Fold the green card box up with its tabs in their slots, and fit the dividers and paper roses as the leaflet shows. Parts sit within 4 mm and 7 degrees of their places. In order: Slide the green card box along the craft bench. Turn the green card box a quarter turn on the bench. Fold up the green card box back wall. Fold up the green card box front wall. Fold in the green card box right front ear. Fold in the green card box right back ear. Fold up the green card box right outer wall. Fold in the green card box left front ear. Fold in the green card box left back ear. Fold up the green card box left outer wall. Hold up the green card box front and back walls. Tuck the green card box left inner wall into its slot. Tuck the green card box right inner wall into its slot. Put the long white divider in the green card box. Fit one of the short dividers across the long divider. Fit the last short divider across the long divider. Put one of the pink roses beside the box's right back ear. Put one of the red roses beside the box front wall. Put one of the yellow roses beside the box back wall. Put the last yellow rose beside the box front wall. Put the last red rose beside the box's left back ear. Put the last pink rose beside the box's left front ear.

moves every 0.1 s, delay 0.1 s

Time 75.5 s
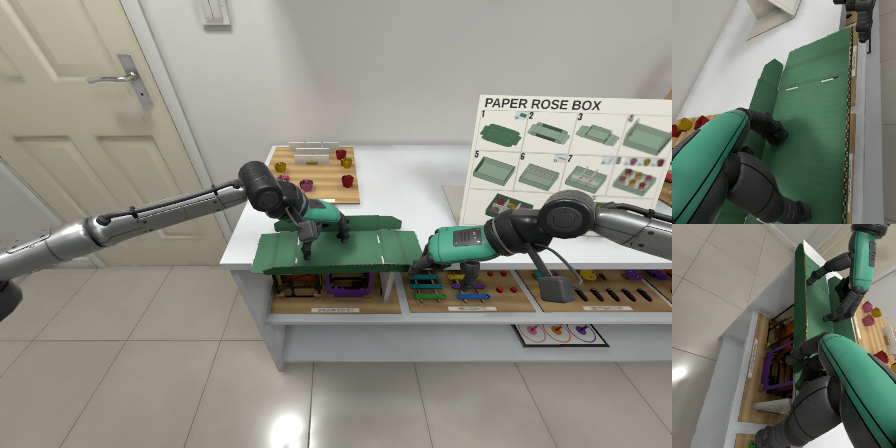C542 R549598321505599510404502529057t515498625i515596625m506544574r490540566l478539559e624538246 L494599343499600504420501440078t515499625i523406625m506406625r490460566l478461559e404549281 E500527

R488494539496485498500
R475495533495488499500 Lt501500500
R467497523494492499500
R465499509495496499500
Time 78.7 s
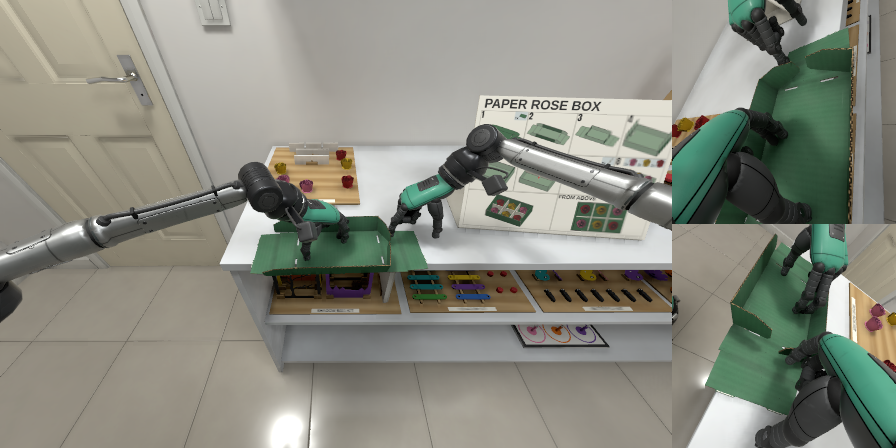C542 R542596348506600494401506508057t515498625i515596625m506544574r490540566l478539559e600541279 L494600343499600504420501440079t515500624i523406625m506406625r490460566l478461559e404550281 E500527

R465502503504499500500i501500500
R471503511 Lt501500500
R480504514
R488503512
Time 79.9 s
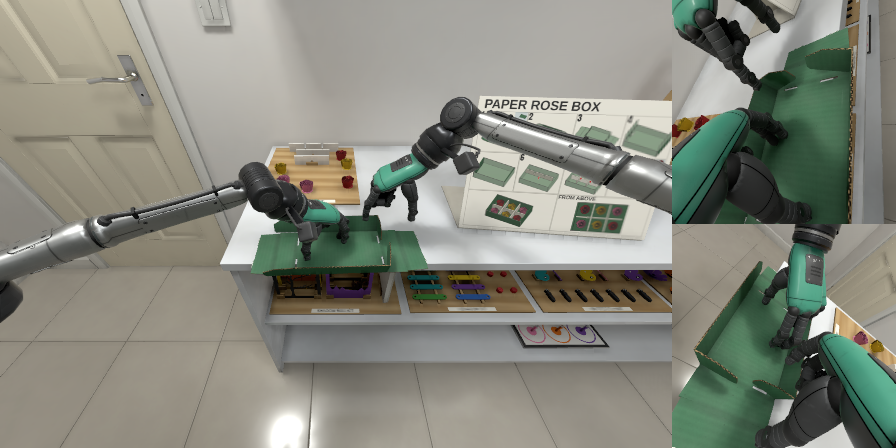C542 R528585351505600500400505506057t515498625i515596625m506544574r490540566l478539559e594536283 L494600343499600504420501440079t515500624i523406625m506407625r490460566l478461559e404550281 E500527

hold
hold
hold
hold
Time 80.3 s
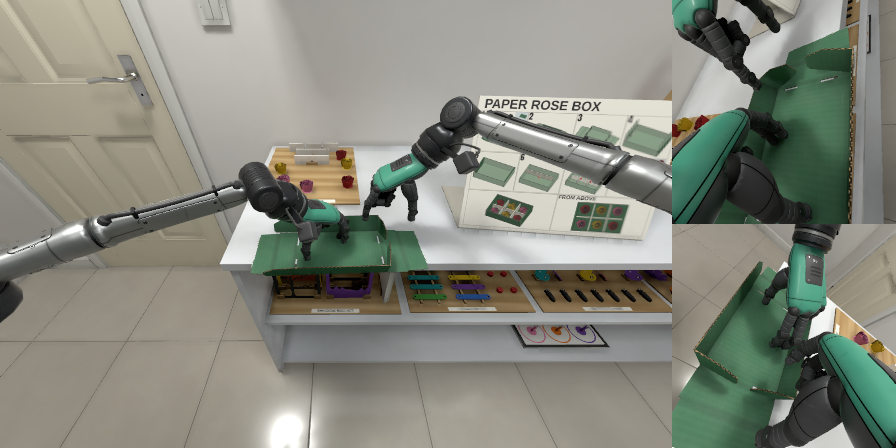C542 R528585351505600500400505506057t515498625i515596625m506544574r490540566l478539559e594536283 L494600343499600504420501440079t515500624i523406625m506407625r490460566l478461559e404549281 E500527

R512501495500496507500t500501500i500498500
R524503488500492513500t500502500i500497500
R529506481500493516500t500514501i501485501m500499498r500500498l500500499
R527509475500496517500t500503500i500497500m500499500r500500501l501500500
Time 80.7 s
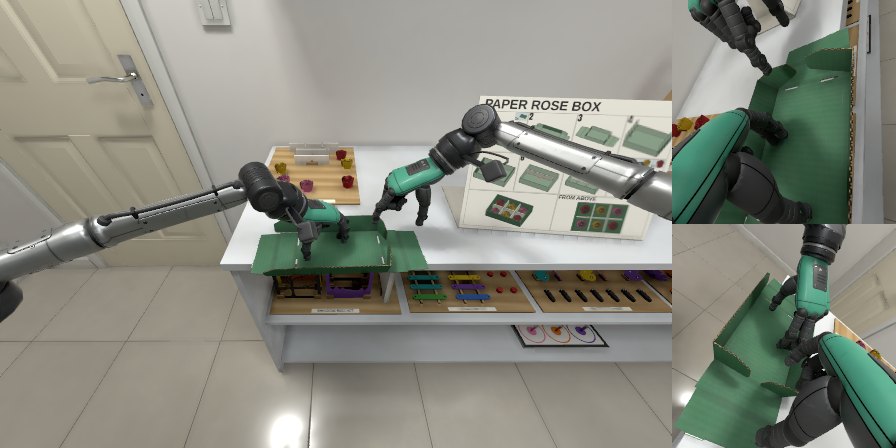C542 R534585347493600500400493499053t515500625i515593626m506544574r490540566l478539559e599539279 L494600343499600504420501440079t515500624i523406625m506407625r490460566l478461559e404549281 E500527

R524516467499498516500t500503497i500497495r500500501 Lt500499501
R521523463499499515500t500503491i500500492m500500501l500500501e531514462
R514530471499500514500t500503493i500498492e521514470
R507534483499500513500t500502493i500497492e509517482 Lt500499500
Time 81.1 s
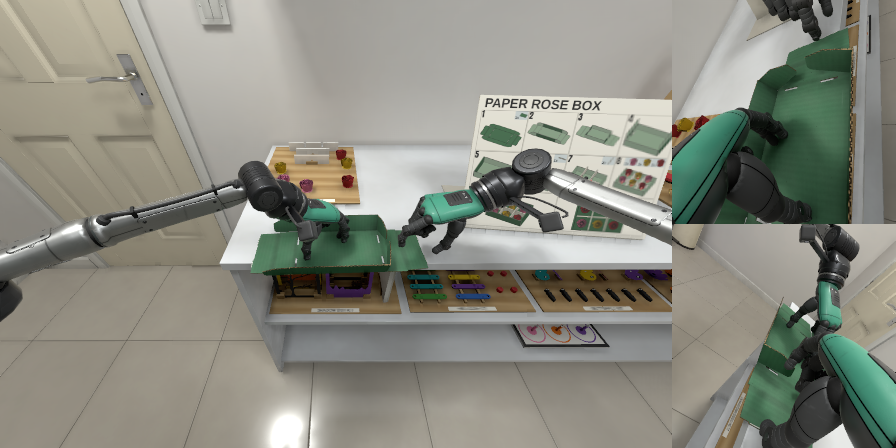C542 R543593333470595500405470496041t516508620i515585620m506543574r490540566l479539560e613546264 L494599343499600504420501440079t515500625i523406625m506407625r490460566l478461559e404549281 E500527

R500530493499500509500t500504491i500496492e500514494
R494522498499500504500t499507497i500495500m500500499r500500499l501500499
R487511499t500513497i501489499m500500497r500500497l501500497
R483503500t499502499i500498499m500501500r499500500l501500500
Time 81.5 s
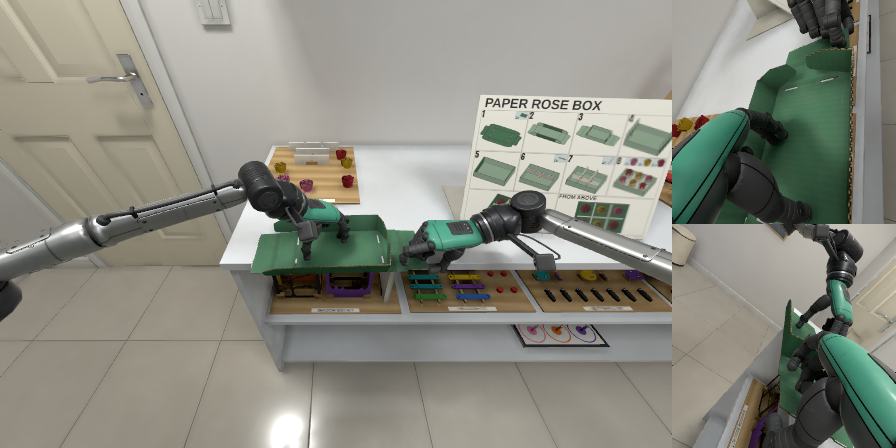C542 R542604330459591499409459496033t515514613i515580614m506543574r490540566l479539559e614552260 L494599343499600504420501440079t515500625i523406625m506407625r490460566l478461559e404549281 E500527

R488493501t500503498i500496497m500500499r500500499l500500499
R495487501t500505498i501495497m500500497r500500497l500500498 Lt501499500
R498484502500500501500r500500497
R496483503500500502500t500494498i499507499m500500502r500500502l500500502
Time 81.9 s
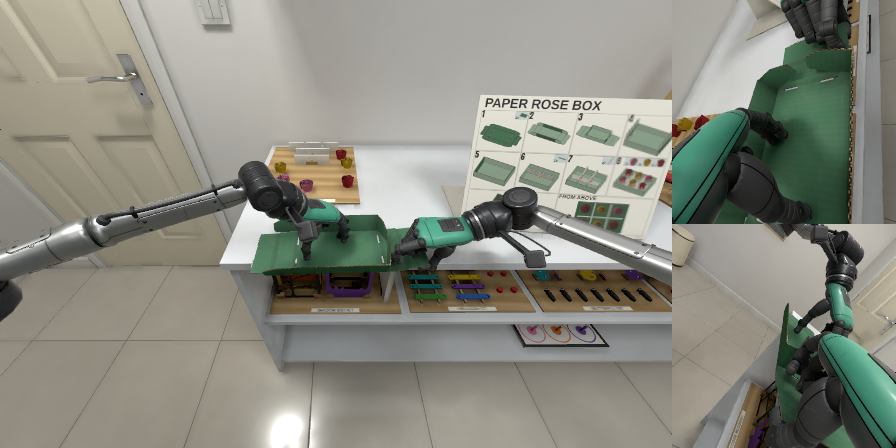C542 R538601330459591499409459496022t515520611i516572611m506544571r490540563l479539557e614552261 L494599343499600504420501440079t515500625i523406625m506407625r490460566l478461559e404549281 E500527

R493483505500500504500t500490498m500500504r500500502l500500502
R489484507500500505500t500489498r500500502 Lt501499500
R485488511r500500502l500500501
R481492515500500500500e487498518
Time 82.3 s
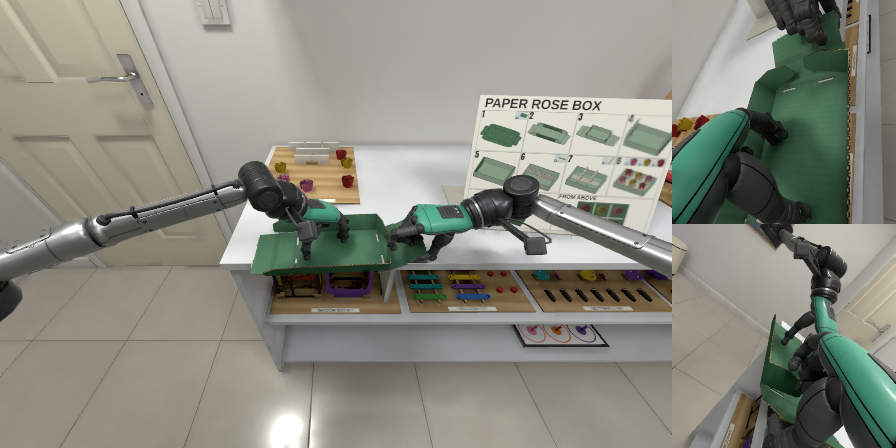C542 R534594332454589499411454497036t516510609i515580610m506543574r490540565l479539559e613552262 L494599343498600504420501440079t515500624i523406625m506407625r490460566l478461559e404549281 E500527

R479496514500500496500
R479499510500500493500t500501500
R480499508500500491500t500502500
R482500507501501490500
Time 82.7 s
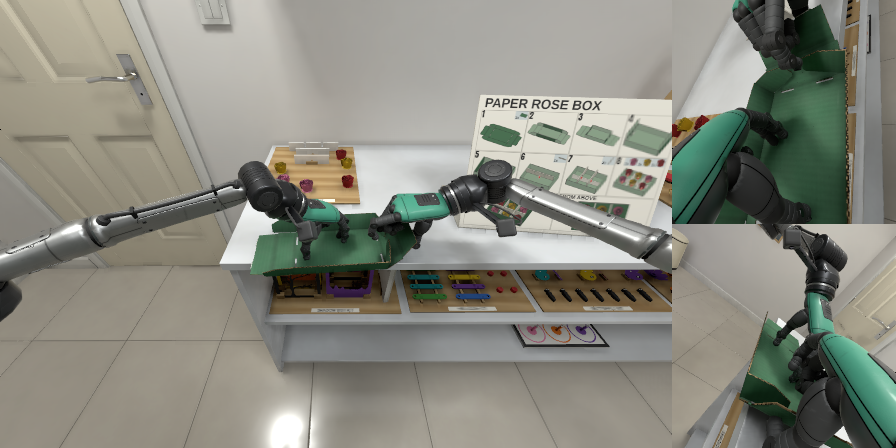C542 R525592337460592498408460496037t516510608i515580610m506544574r490540566l478539559e607551270 L494599343499600504420501440079t515500624i523406625m506407625r490460566l478461559e404549281 E500527

R484500506501501490500t500503500
R487500503500500491500t500503501
R493500502500500493500 Lm501500500
R497500501500500496500t499502500
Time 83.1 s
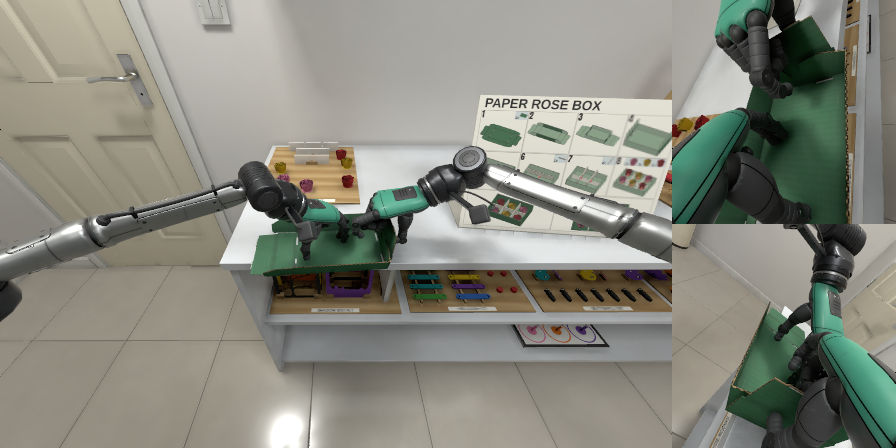C542 R520592339474596499404474497034t517512609i515580610m506544574r490540566l478539559e602547275 L494599343499600504420501440079t515500624i523406625m506407625r490460566l478461559e404549281 E500527

Rt498501500
R501499501t498501500
R510493503500500503500 Lm499500500
R520487506500500505500e508497494 Lt502498501
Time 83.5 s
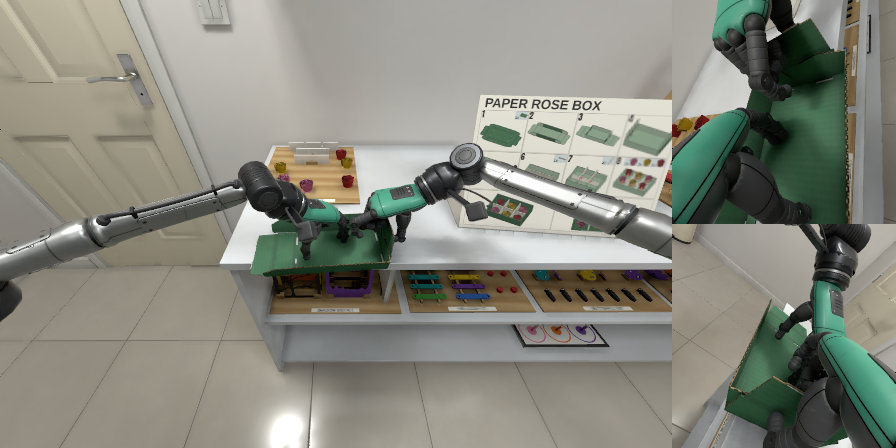C542 R520592340475597499403475497033t515513610i515580610m506544574r490540566l478539559e602546276 L494599343499600504420501440079t515500624i523406625m507407625r490460566l478461559e404549281 E500527

R525484507500500502500t499501500e508492495
R526484507500500498500e505490497
R523484506500500497500t500500499
R519485504500500497500t501500500
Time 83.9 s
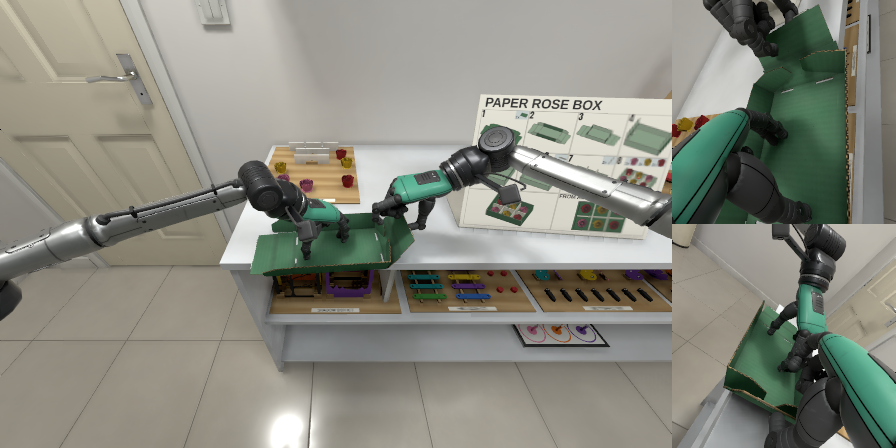C542 R530586342473596499404473497033t514514610i515580610m506544574r490540566l478539559e605544274 L494599343498600504420501440079t515500625i523406625m506407625r490460566l478461559e404549281 E500527

R512491502t501499500
hold
Lt502499500
hold
R497499501500499499500t500497504i500503504 L499504499
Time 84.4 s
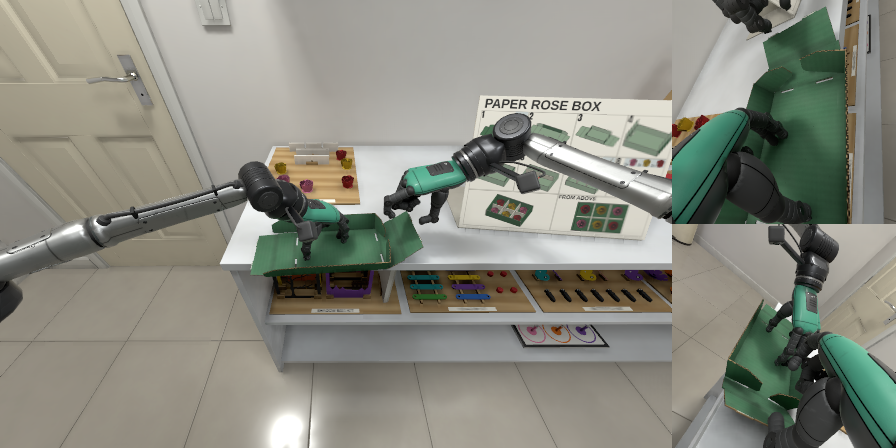C542 R535582343476597499403476497034t515513609i515580610m506544574r490540566l478539559e606542273 L494600343498600504420501440078t515500625i523406625m506407625r490460566l478461559e404549281 E500527

R486490505500499494500t500496507i500504507 L498494499501497499500
R475482508500499490500t500498503i500502503 L498481500501495499500
R471484504500506490500t500496507i500505509 L498465501t500500499
R472493498500514492500i500502503 L496459498500500500500t499501500
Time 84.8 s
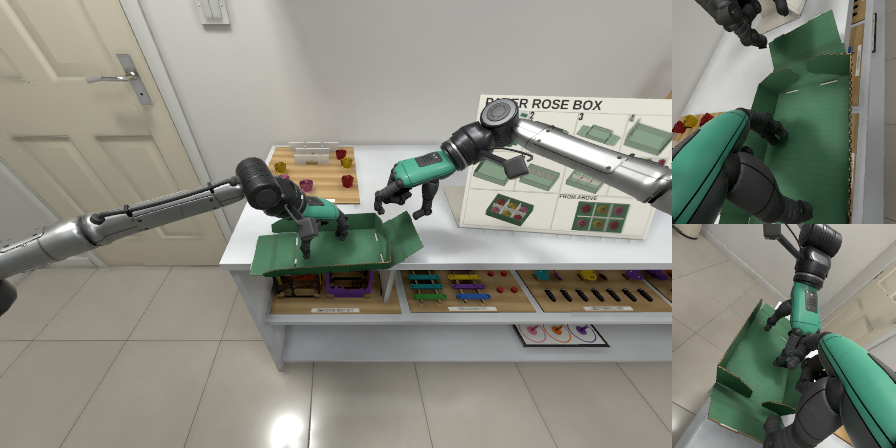C542 R530578345483599499401483496039t515510615i515584616m506544574r490540566l478539559e601539277 L493596343499600504422502437078t516499625i523406625m506407625r490460566l478461559e403548280 E500527

R476497497500517494500t500495507i500505507e500486500 L485468488498502501500
R478499498501518495500t501496505i500504504 L471482478496505502500
R478503499501519496500t501498503 L464491473495506502500
R479508500501519497500t502499502 L463495471495506501500t499502500i500498500m500497500e471493473
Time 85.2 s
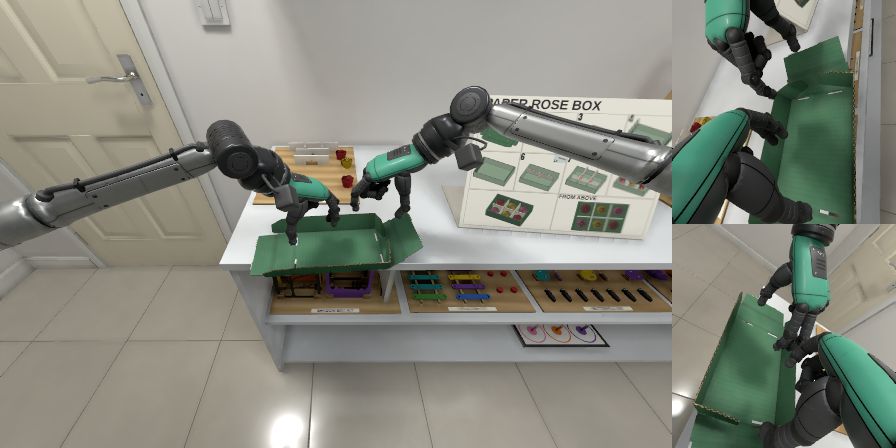C542 R519576345494600501402494519048t515504623i515591624m506544574r490540566l478539559e600533279 L486583338497600502420499439079t516500625i523406625m506407625r490460566l478461559e397543277 E500527

R482515501502518497500t501499501 L464499469497507501500
R484521500502517498500t500497500i500501500 L464502468499507501500
R488529499501513499500t498497500i500502500 L467506467501507501500t500501500
R493535499501507499500e495505504 L470508467504507501500
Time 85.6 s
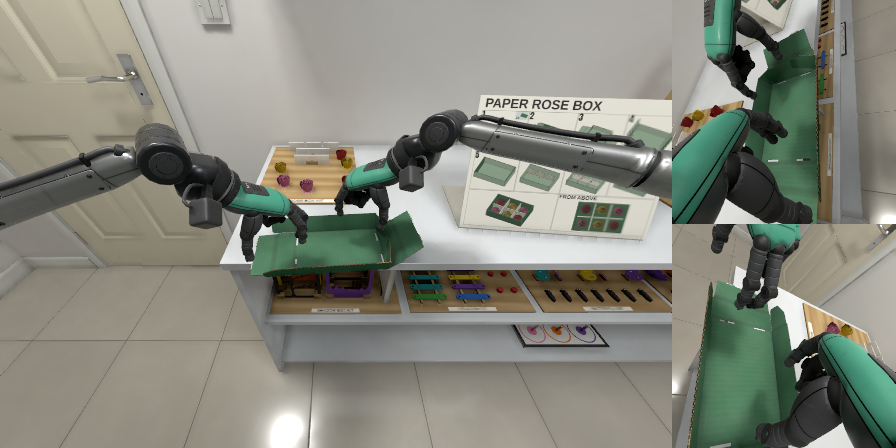C542 R511582345499600504411498545050t517502625i515592625m506544574r490540566l478539559e598530280 L470582325496600499415496447083t515502625i523405625m506404625r490460566l478461559e384541263 E500527

R498534500501503499500e496507503 L476508472505506501500
R501528500e498509502 L482506479503505501500
R501524500e499510501 L491504488501503501500
R501520500e499509501
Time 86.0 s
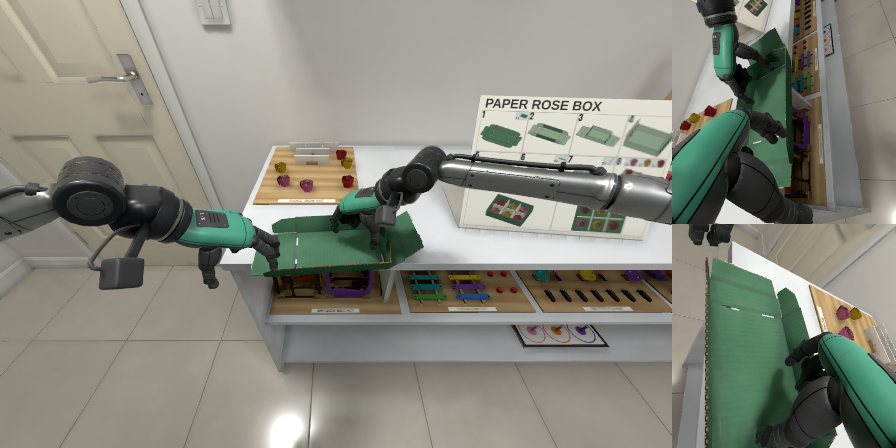C542 R510596345501600505414499551053t515500624i515593625m506544574r490540566l478539559e596533281 L460584313495600506411498455084t515503625i523405625m506404625r490460566l478461559e376539247 E500527

R501511500e500504500 L500500500
L500500500
Rt500502500
hold
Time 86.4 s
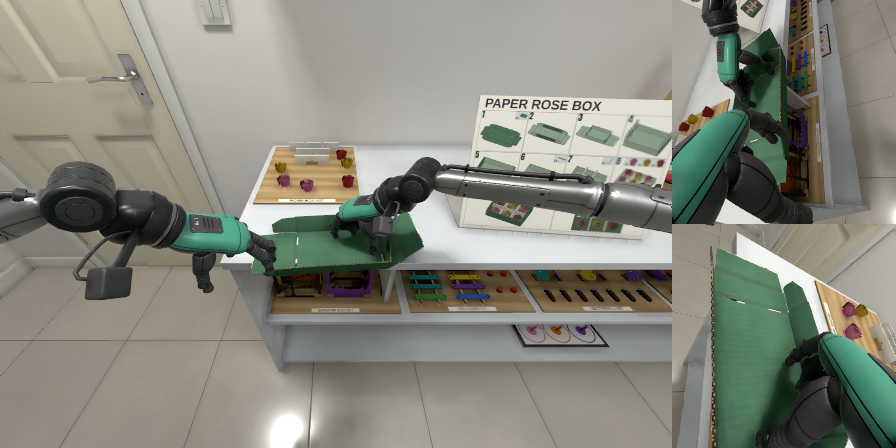C542 R510599345502600505414499551055t514499624i515593625m506544574r490540566l478539559e596535282 L459585312495600507410498455084t515503625i523405625m506404625r490460566l478461559e376539246 E500527

Rt500503500
R502509500t500504501
hold
Rt501504501 L500500502
R503509500t501505501i500500501
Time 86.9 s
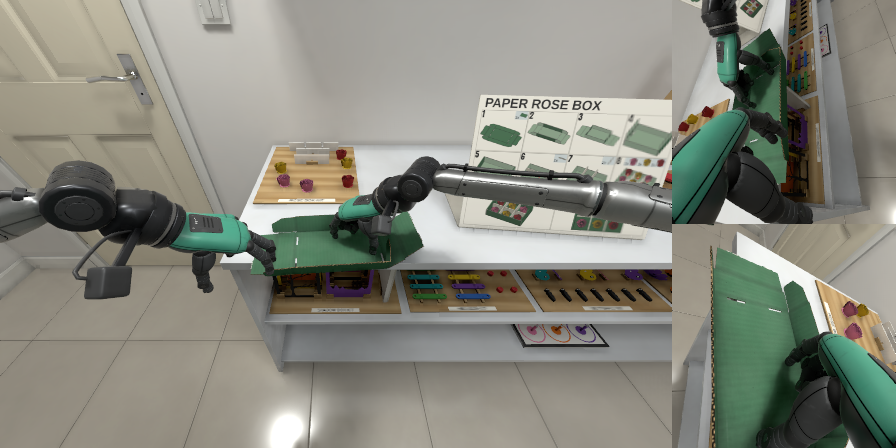C542 R509599345502600504414500551055t514498624i515593625m506544574r490540566l478539559e595534282 L459585312495600506410498455084t515503625i523405625m506404625r490460566l478461559e375539246 E500527

hold
Rt501505501
hold
Rt500507501i500495500m500500499r500501499l501500499 Li500499500m500501500
Rt500512501i500491501m500500497r500500497l501500497 Lt500502500i498496500m499512499
Ri500490501 Lt500506499i495493499m499538484
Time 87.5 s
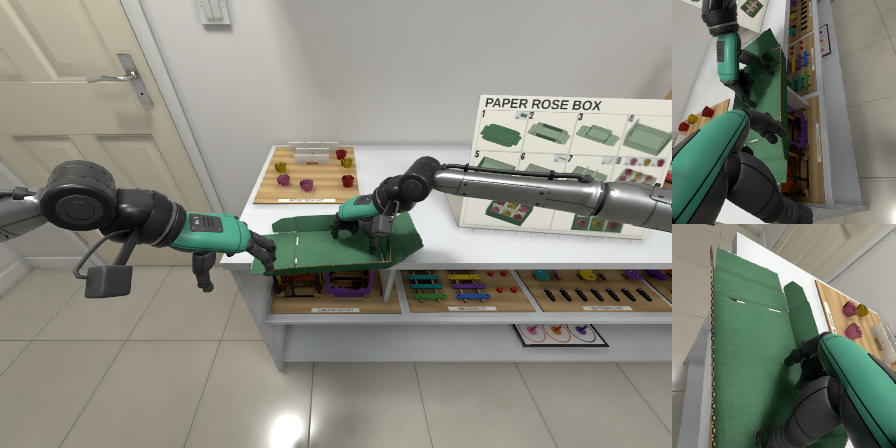C542 R510599345502600505414499551055t515499624i515593626m506544574r490540566l479539559e595534282 L459585312495600506410498455084t515503625i523404625m506404625r490460566l478461559e376539246 E500527

Rm500500497r500500497l501500497 Lt500508499i493492499m500548460
Rm500500497r500500497l501500497 Lt500507499i494494499m501535455
Ri501493500m500500497r500500497 Lt500504499m501514472
Rm500500497r500500497l500500498
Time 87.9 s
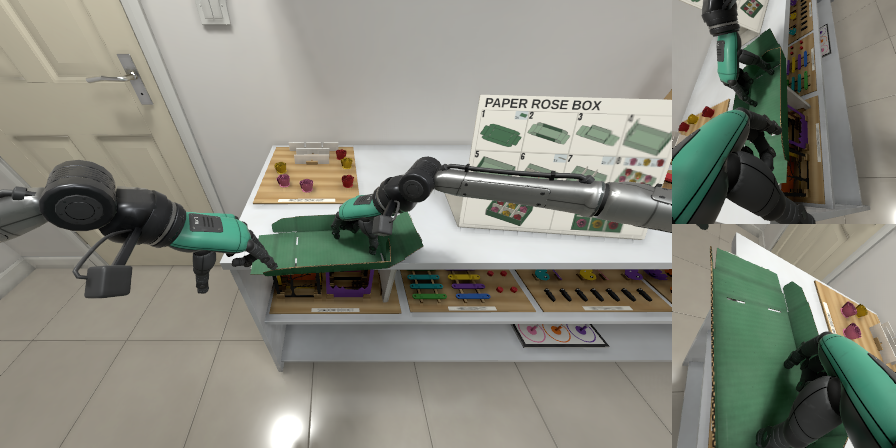C542 R510599345501600505414499551052t515499624i514590626m506544570r490540562l479539555e596535282 L459585312495600506410498455072t515511623i516395624m505454588r490460566l478461559e375539246 E500527

Lm500501495
Rt500513501i501494500m500500497r500501497l500501498
Rt500510501i501497500m500500497 L499509501t500492501i500505501
Rt500508501i500499500m500501498l500501499 L497523501501500500500
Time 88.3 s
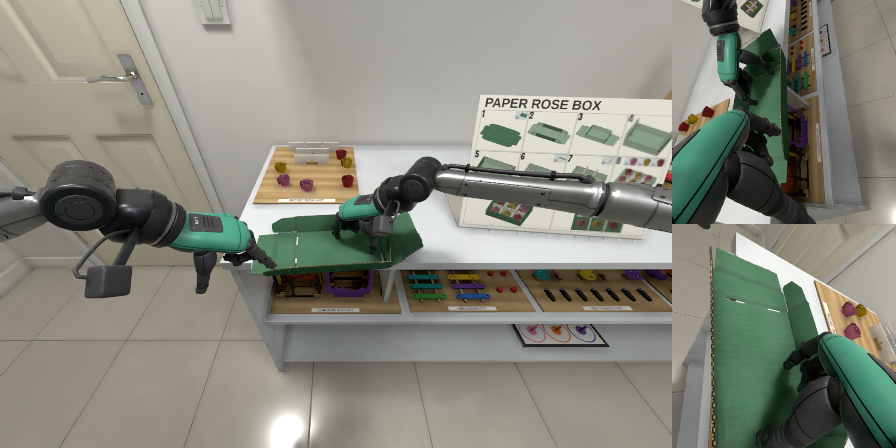C542 R510599345501600505414499551052t515499624i515588626m506544567r491540559l479539553e596535282 L459585312495600506410498455071t515512623i515396624m506457576r490460566l478461559e375539246 E500527

Rt500506500i500501500m500501500r499502500l500501500 L496530502502500500500t500493501i500505500
Rt500505500i500502500m500500502r499501501l500500502 L497528503503500500500
Rt500504500m500499503r500500503l500500503 L495518511502503501500
Rt500503501i500503500m500499504r500499503l500499503 L491506524501510501500
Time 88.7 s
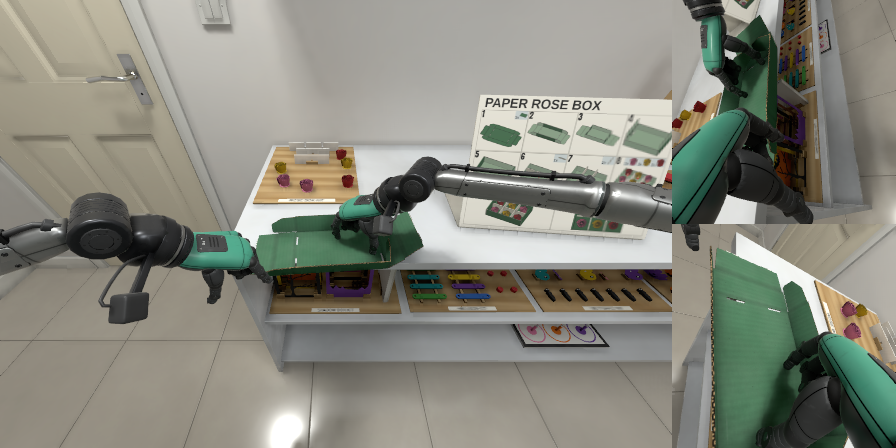C542 R510599345501600505414499551052t515499624i515588626m506544565r490542558l479541553e596535282 L458595313495599509410499455057t515504625i515407627m506457575r490460566l478461559e375541245 E500527

Rm500500504r500499503l500499503 L493498534499514501500t500500499i500496498e511503526
Ri500503500r500500503 L502495540497516502500i500496498e518504538
Rt500503500m500500502 L514495539495514501500t500497501i500494499
Ri500503500m500500502l501500501 L525497532494510500500t500488501i499503500m500500498r500500498l501500499
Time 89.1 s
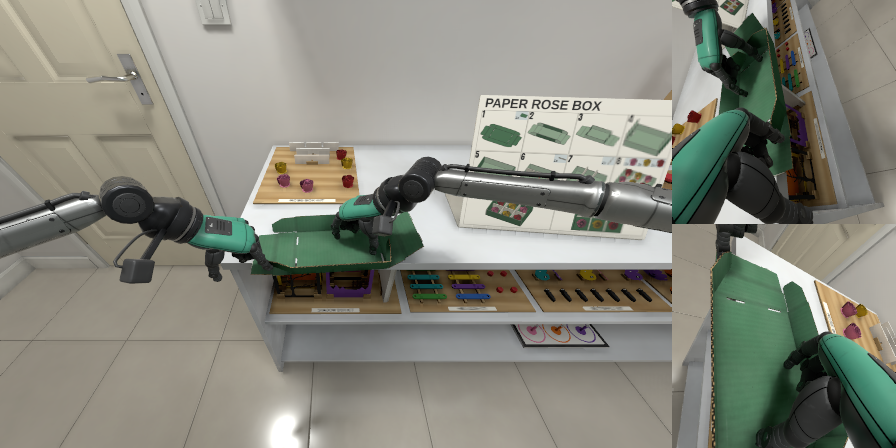C542 R510599346502600505414499551052t515499624i515589626m506544570r490541562l478539556e596535282 L456596326494599509404497473056t515503624i516407627m506457575r490460566l478461559e380544255 E500527

Ri500502500r500500501 L532499520494506500500t501478501i500515502m500500497r500500497l501500497
L535500507495502500500t501471499i501525501m500500497
L531502497497500500500t501480498i501517499m500500497r500500497l501500497
L524504490t499520499i499478496m500500502r500500502l500500502
